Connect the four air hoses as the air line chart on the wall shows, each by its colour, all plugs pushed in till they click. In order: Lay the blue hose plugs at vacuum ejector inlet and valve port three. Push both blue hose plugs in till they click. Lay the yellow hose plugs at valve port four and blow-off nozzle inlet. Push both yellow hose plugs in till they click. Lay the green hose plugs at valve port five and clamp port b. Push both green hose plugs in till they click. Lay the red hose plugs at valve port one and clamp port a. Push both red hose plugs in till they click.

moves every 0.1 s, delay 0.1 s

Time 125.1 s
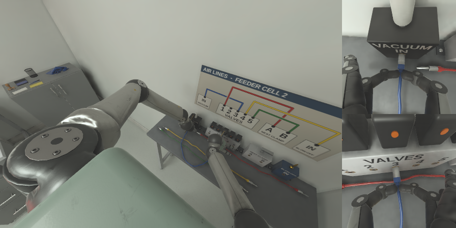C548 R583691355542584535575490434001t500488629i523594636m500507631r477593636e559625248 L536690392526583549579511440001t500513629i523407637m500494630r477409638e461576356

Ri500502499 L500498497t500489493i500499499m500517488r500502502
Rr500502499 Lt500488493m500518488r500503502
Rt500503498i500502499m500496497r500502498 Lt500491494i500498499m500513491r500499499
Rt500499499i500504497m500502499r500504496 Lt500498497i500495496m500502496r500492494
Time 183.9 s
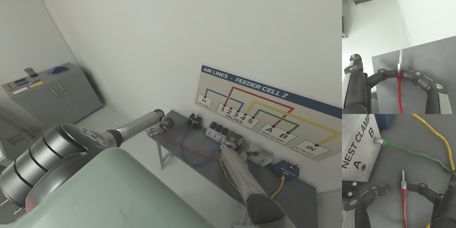C548 R611691320548583472466489407030t500476629i523603629m500523631r477602629e568616258 L472692390463583541582509556007t500515629i523414642m500490631r477421645e429619323

hold
hold
R500498499
hold
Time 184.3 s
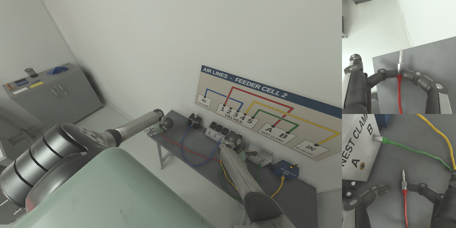C548 R610691320548583472466489407030t500476629i523603629m500523631r477602629e567616258 L471692390463583541582509556007t500515629i523414642m500490631r477421645e428619323

hold
hold
R501498498 L501498498
hold
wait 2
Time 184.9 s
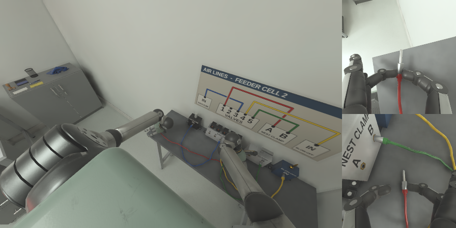C548 R610691320548583473466489407030t500476629i523603629m500523631r477602629e567616258 L472692390463583541582509556007t500515629i523414642m500490631r477421645e428619323

R497500495501500500500
R495503491
R493506487
R494508487
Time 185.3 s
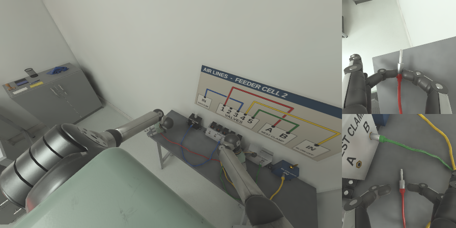C548 R608692318548583473466490406030t500476629i523603629m500523631r477602629e568618255 L472692390463583541582509556007t500515629i523414642m500490631r477421645e429619323

R496511492
R498513497
R499511499
R499509498
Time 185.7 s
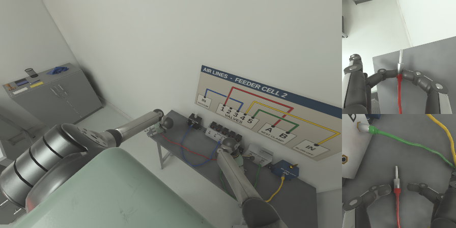C548 R607698316548583473466489407030t500476629i523603629m500523631r477602629e565619255 L472692390463583541582509556007t500515629i523414642m500490631r477421645e429619323

R499506498
R500504498
hold
hold
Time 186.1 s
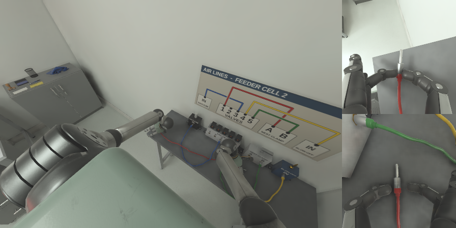C548 R607700317549583473466490406029t500476628i523603629m500523631r477602629e564619256 L472692390463583541582509556007t500515629i523414642m500490631r477421645e429619323

R500501497500500501500
Rt500503501m500496500
Rt500505501m500495500
Rm500495500
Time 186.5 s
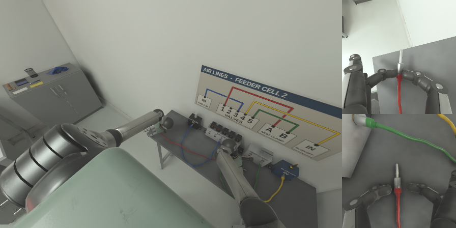C548 R607700317548584474466490406025t500478628i523603629m500520631r477602629e564619256 L472692390463583541582509556007t500515629i523414642m500490631r477421645e429619323

Rm500495500
Rt500502501m500495500
Rt500502501m500495500
Rt500503501m500495500
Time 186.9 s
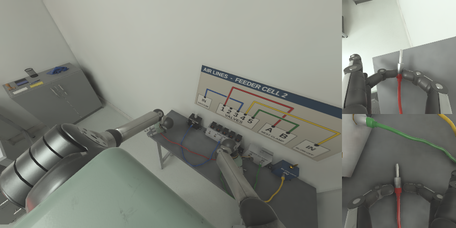C548 R607700317548584474466490406016t500481628i523603629m500515631r477602629e564619256 L472692390463583541582509556007t500515629i523414642m500490631r477421645e429619323

Rm500495500
Rt500504501m500495500
Rt500501500m500495499
Rt500505497i500497502m500490494r500498502
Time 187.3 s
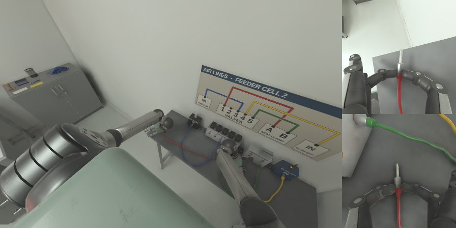C548 R607700317548584474466490406009t500484629i523603629m500511631r477602629e564619256 L472692390463583541582509556007t500515629i523414642m500490631r477421645e429619323

Rt500512492i500494505m500480485r500494505
Rt500517488i500494505m500474478
Ri500494505r500494505
Rt500518489i500494505m500472478r500494505
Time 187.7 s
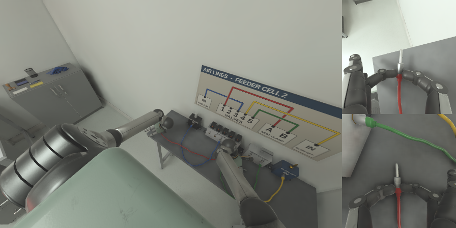C548 R607700316548584474466490406008t500484628i523597634m500510630r477599632e564619256 L472692390463583541582509556007t500515629i523414642m500490631r477421645e429619323

R500499497500499500500i500493505r500494505 L502497498
R500497497i500493504r500494505 L504495496500502500500
R499493496500497499500t500518488i500493504m500472477r500493505 L509492490499505500500
R498487496500494499500t500517489i500493504m500474479r500492506e512506487 L515487485499508500500
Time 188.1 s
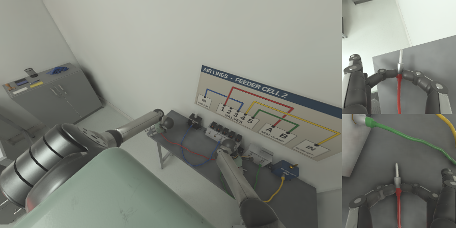C548 R607698316549584474468489406007t500485629i523588639m500510631r477595636e565620254 L473690388464584542584510553007t500515629i523414642m500490631r477421645e429620322

R497485495500491500500t500513492i500493504m500478484r500493505 L520484481500510501500e505514481
R498485495500489501500t500510494i500493504m500483488r500493504 L524483477499513501500e504515477
R498487496499487501500t500511493i500493504m500481487r500497502 L529485476499515500500t500490494m500516489e506512482
R500490496498484501500t500508495i500493503m500485490 L533487479499516500500t500488493m500519487e508507491
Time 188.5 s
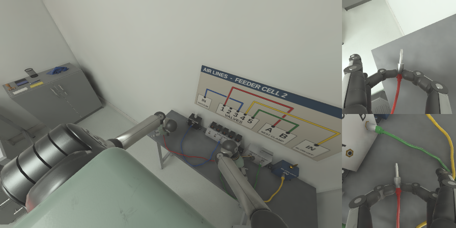C548 R605693315552584482484489402008t500485629i523581644m500510631r477586642e573623246 L484684380472584547593510536007t500515629i523414642m500490631r477421645e431626313

R501492496498483502500r500498501 L535489482498517500500t500489493m500518488r500501500e508505495
R502493497498483502500i500498501r500499500 L536490480498517499500m500519487e510505495
R502494497498483502500 L536491479498517499500t500487491m500521484e513505497
R503494497498482501500r500499501 L537491480499516500500t500485490m500524482e516504500
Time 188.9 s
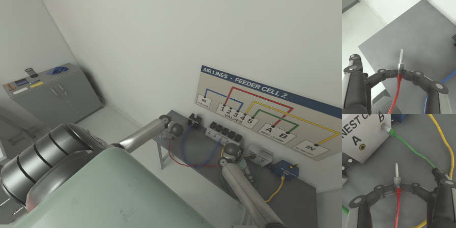C548 R606690314553585493510485402008t500484629i523577646m500510631r477585642e579625237 L499680372485586550599511511007t500515629i523414642m500490631r477423645e435629310

R504494497498483501500r500496502 L539493483499516500500t500483488m500526479
R505494499498483501500r500497502 L541495486498517500500t500482486m500528476
R506496500498483501500r500501499 L541497489498517500500
R508497500497482501500r500500499 L542498492498517500500
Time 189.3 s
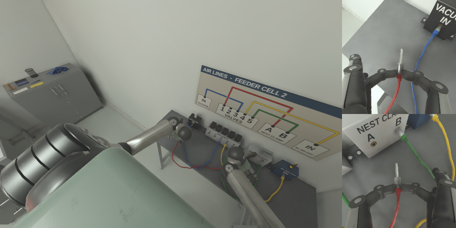C548 R608688315552585504535482408008t500484629i523577646m500510631r477583643e582627229 L517678366497586550598511486007t500515629i523414642m500490631r477423645e443628314

R508497501497482501500 L542499495498516500500m500528477
R508496502498483500500r500498501 L543500495498516500500
R509497502498483500500r500495502 L544500494498517500500
R509498501497483500500 L545500494497517500500
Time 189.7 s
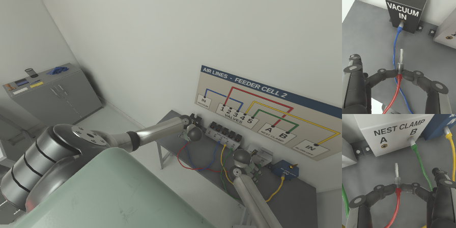C548 R612687316549586513558479421008t500484629i523577646m500510631r477582643e580630222 L536679364508588547592512462007t500515629i523414642m500490631r477423645e452621326

R508499501497483500500 L544500495498516500500e527478525
R508499501498485500500 L540502496498514500500e527474526
R507500502499488500500 L533506498498512500500e525474523
R506501504499492500500 L525511500499508500500e520480516
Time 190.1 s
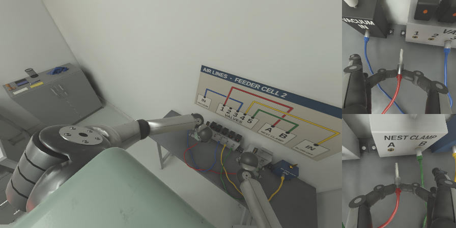C548 R615687318545587520574476437008t500484629i523577646m500510631r477578645e577632218 L553681362517589542582511443007t500515630i523414642m500490631r477423645e463611336

R505502504499495500500 L516515502499505499500e515485511
R503502504 L508516503e511488508
R501503502 L503514503e509490506
R501502501 L502510502e508493504
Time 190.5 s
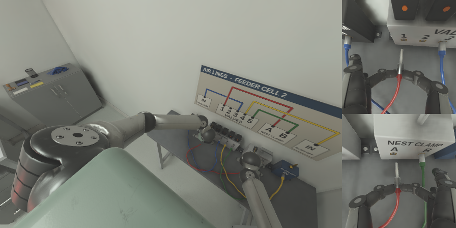C548 R617689319544587521577475441008t500484629i523577646m500510631r477578645e576632219 L558687364519589540579510440007t500515630i523414642m500490631r477423645e468606340

L501505501t500483487m500526479e506496502
R500499500 L500501500t500486490i500499499m500522484r500503501
Lt500489493i500501500m500517489r500505502
Lt500491494i500499499m500514491r500503501
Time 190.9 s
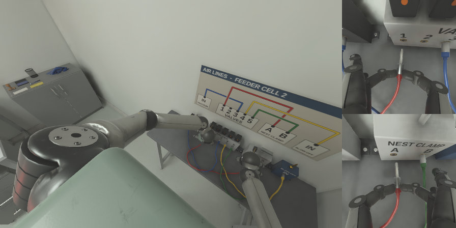C548 R617689320544587521577476440008t500484629i523577646m500510631r477578645e576632220 L559689365519589540579510440007t500515630i523416643m500490631r477425646e469605341

Li500496498r500499500
hold
hold
hold
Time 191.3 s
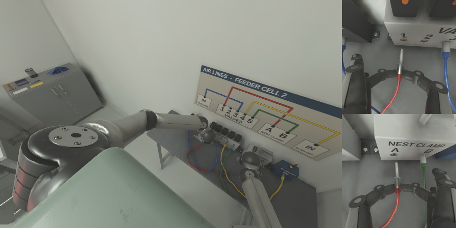C548 R617689320544587521577476440008t500484629i523577646m500510631r477578645e576632220 L559689364519589540579510440007t500515630i523415642m500490631r477424646e469605341

hold
hold
hold
Li500497498r500499499
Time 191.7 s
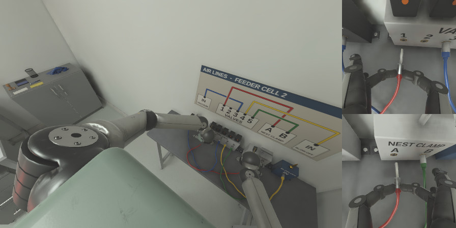C548 R617689320544587521577476440008t500484629i523577646m500510631r477578645e576632220 L559689364519589540579510440007t500515629i523414642m500490631r477423646e469605341

hold
hold
hold
hold
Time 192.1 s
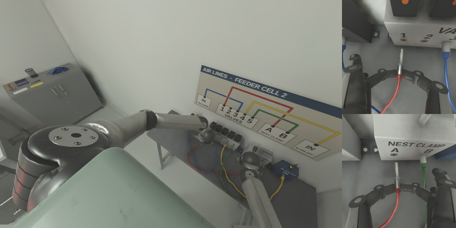C548 R617689320544587521577476440008t500484629i523577646m500510631r477578645e576632220 L559689364519589540579510440007t500515629i523414642m500490631r477423645e469605341

hold
hold
hold
hold
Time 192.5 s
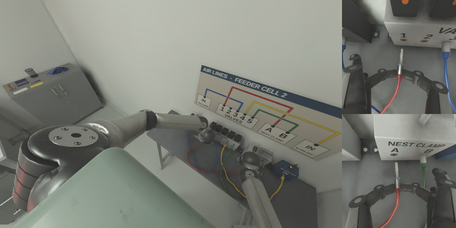C548 R617689320544587521577476440008t500484629i523577646m500510631r477578645e576632220 L559689364519589540579510440007t500515629i523414642m500490631r477423645e469605341

hold
hold
hold
hold
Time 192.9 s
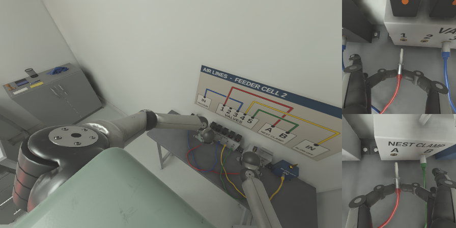C548 R617689320544587521577476440008t500484629i523577646m500510631r477578645e576632220 L559689364519589540579510440007t500515629i523414642m500490631r477423645e469605341

hold
hold
hold
hold
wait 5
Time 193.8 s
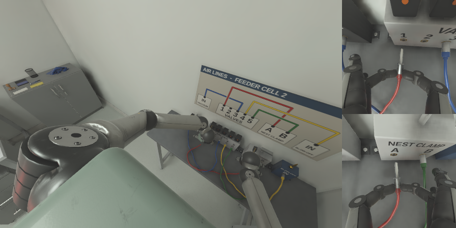C548 R617689320544587521577476440008t500484629i523577646m500510631r477578645e576632220 L559689364519589540579510440007t500515629i523413642m500490631r477423645e469605341

R500500500499500501500 L501500500500500501500
R501500502497500503500 L503501502498500502500
R502500504495501504500 L504501504496500503500
R502500505495502504500 L504501504496500503500e518493500
R501501504495502504500 L504500503496499503500e519492500
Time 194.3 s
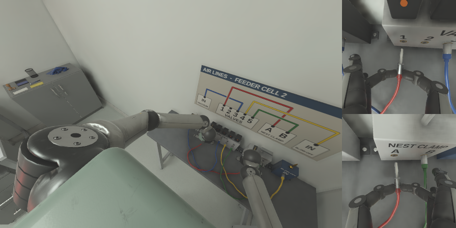C548 R618690321541590516577476441008t500484629i523577646m500510631r477578645e575631225 L560690366516592537579510439007t500515629i523413642m500490631r477423645e474603340

R501501503495501504500 L504499503496499503500e519493499
R501501503495501504500 L504500503496500503500e518493498
R502500503496501503500 L504500503497500502500e516493499
R503498503 L503500502e512494499
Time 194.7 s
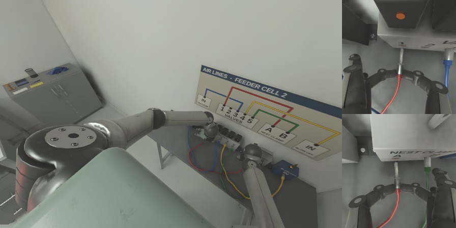C548 R619691323535593509577476441008t500484629i523577646m500510631r477578645e574629232 L562691368512594532579510439007t500515629i523413642m500490631r477423645e481600340

R503498503 L502500503e509495500
R502497504 L502498503e507495500
R502497503501500499500 L503497503501500499500e506495501
R502496503503500498500 L503496502502500499500e505495501
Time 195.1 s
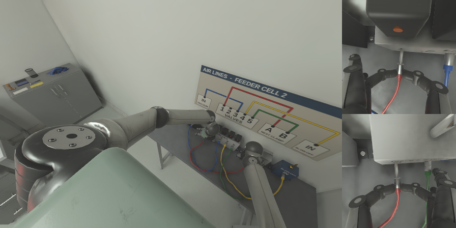C548 R620690325535593508577476441008t500484629i523577646m500510631r477578645e575628234 L563691369512594531579510439007t500515629i523413642m500490631r477423645e483598340

R502498503503501498500t500510494m500484489 L503497503502500499500
R503498503503501498500t500509495m500486491 L503498503
R503498504503500498500 L504498504502500499500t500490493m500516490
R503499504503500498500t500510494m500484489 L504498505t500488492m500518488
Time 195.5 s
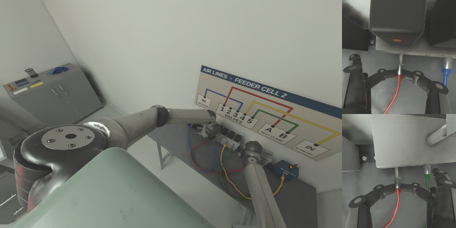C548 R621690326538592511576476439007t500484629i523577646m500510631r477578645e575628234 L565690371513593533579511439008t500515629i523413642m500490631r477423645e484598341

Rt500512493i500501499m500482487 L504498504501500499500t500486491m500521485
Rt500513492m500479485 L503499503t500485489m500524482
R502499501t500515490m500477482 Lt500483488m500526480
Rt500517489m500474480 Lt500482486m500528477
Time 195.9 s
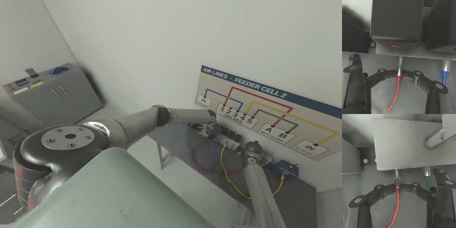C548 R622690327539591513575476439007t500484629i523578645m500510631r477578645e575628234 L566690372514593534579511439007t500515629i523413642m500490631r477423645e484598341

Rt500518487m500472477
hold
Lt500482487
hold
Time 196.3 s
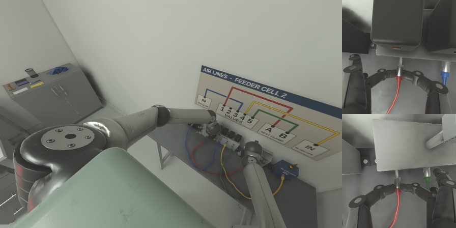C548 R622690327539591513575476439007t500484629i523578645m500509631r477578645e575628234 L566690372514593534579511439007t500514629i523413642m500490631r477423645e484597341

hold
R500499499 L500499499
hold
hold
hold
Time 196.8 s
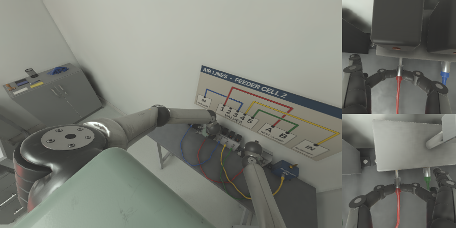C548 R622690327539591513575476439007t500484629i523578645m500509631r477578645e575628233 L566690372514593534579511440007t500514629i523413642m500489631r477423645e484597341

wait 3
L499499499
Rt500516489m500476481 Lt500484489i500498499m500525481
Rt500507496m500488493 Lt500493496i500499500m500512494
Rt500499500m500499500 Lt500500499m500501500
Rm500501500 Lt500501500m500499500
Rt500499500
